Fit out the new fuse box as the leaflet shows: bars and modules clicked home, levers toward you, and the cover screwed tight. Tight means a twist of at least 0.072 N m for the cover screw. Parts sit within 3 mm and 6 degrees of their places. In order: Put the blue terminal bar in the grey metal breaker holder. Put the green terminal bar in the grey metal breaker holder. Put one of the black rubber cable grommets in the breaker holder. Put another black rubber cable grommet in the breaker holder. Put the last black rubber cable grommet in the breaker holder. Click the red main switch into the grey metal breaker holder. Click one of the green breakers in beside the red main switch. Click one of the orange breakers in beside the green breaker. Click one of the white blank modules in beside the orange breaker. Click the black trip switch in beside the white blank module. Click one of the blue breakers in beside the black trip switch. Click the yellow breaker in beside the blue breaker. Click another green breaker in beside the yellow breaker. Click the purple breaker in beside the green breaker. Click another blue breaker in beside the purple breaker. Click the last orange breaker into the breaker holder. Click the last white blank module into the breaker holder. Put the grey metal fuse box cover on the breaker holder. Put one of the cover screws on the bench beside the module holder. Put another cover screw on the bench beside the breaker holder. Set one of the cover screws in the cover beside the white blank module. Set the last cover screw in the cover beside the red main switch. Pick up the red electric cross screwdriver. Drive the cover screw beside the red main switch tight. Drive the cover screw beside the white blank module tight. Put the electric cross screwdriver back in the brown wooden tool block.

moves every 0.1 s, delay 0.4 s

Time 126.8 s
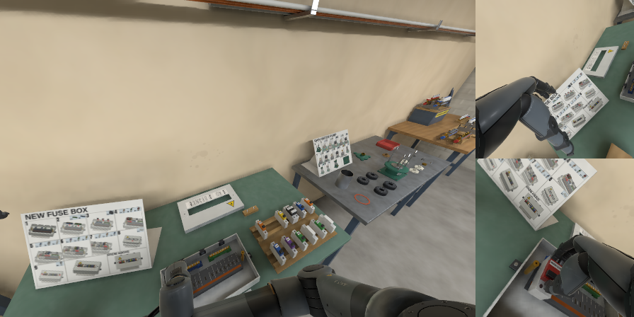C535 R450669301497600500454499589039t516519624i526574625m506575624r486543556e552621285 L365576291502600500499500400096t517513622i529394623m506393625r482393621e381573191 E486534

R500501499
R500502499
R500503499
R500504499
R501505499
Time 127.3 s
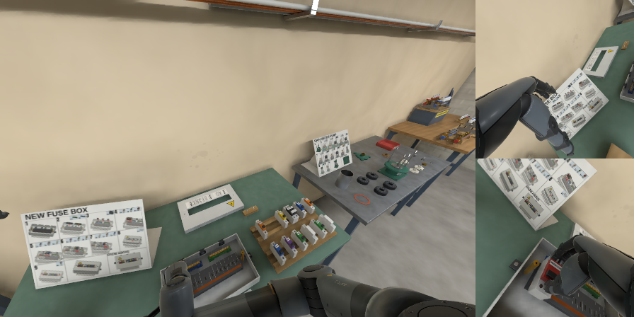C535 R450669302497600500454499589039t516519624i526574625m506575624r486543556e552621285 L365576291502600500499500400096t517513622i529394623m506393625r482393621e381573191 E486534

R501506499
R501507499
R500508498
R500509499
R501510499
hold
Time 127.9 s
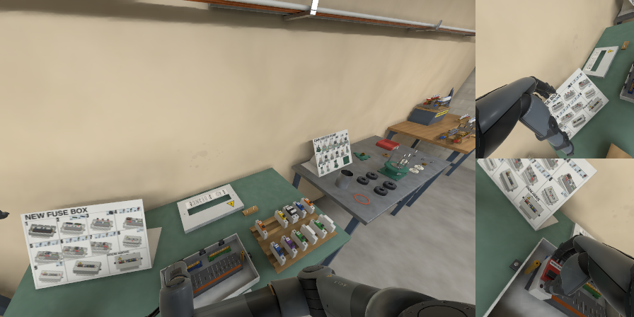C534 R450670302496600500454498589039t516519624i526574625m506575624r486543556e551621285 L365576291502600500499500400096t517513622i529394623m506393625r482393621e380573191 E486534

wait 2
R501507499
R500505499
R500502499
R501499499
Re501498503
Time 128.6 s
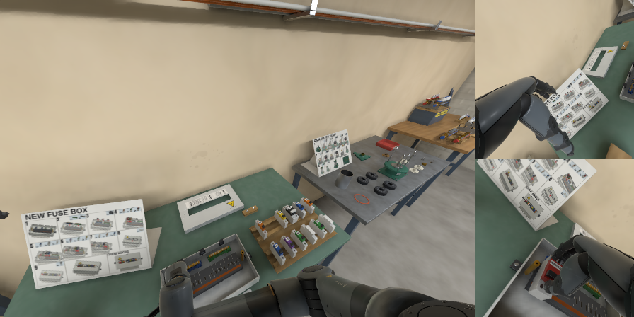C534 R450670302496600500455499589039t516519623i526574625m506575624r486543556e551621285 L365576291502600500499500400096t517513622i529394623m506393625r482393621e380573192 E486534

hold
hold
Rt502523495i499488498m500488497
R500499498t502517496i499491498m500491497
Rt501513498i499493499m500492498
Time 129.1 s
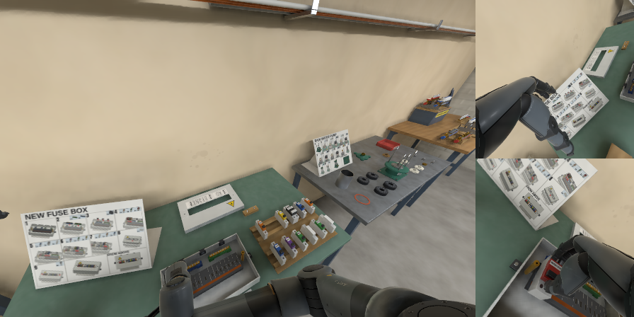C535 R450669301497600500455499589039t516519624i526575625m506575624r486543556e552621285 L365576291502600500499500400096t517513622i529394623m506393625r482393621e381573191 E486534

R500498498t501510498i500494499m500493498
R500497499t501508499i500495499m500494499
R500496499t501507499m500495499
R500495499t501506499i500496499r500499501
R500494499m500495499
R500494499t500505500r500499502
Rt500504500i500496500m500495499
R500496499r500499502
Rt500504499
